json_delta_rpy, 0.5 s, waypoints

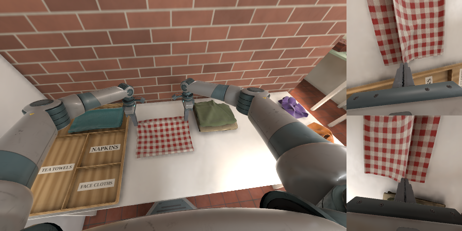R 664 -160 872, -18 0 -98, 98 0 -18, 2. L 660 191 872, -18 0 -98, -98 -1 18, 2. Base. Head -7 51. Camera 136 -8 1578, 63 -7 -78, -11 -99 0

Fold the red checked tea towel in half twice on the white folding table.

{"right": {"position": {"x": -24.8, "y": -2.5, "z": 64.7}, "rotation": {"roll": -0.3, "pitch": -3.3, "yaw": 0.0}, "grip": 0.04}, "left": {"position": {"x": -24.8, "y": -0.6, "z": 66.6}, "rotation": {"roll": 0.0, "pitch": -2.9, "yaw": 0.0}, "grip": 0.01}, "base": {"forward": -0.1, "left": 0.0, "turn_left": 0.0}}
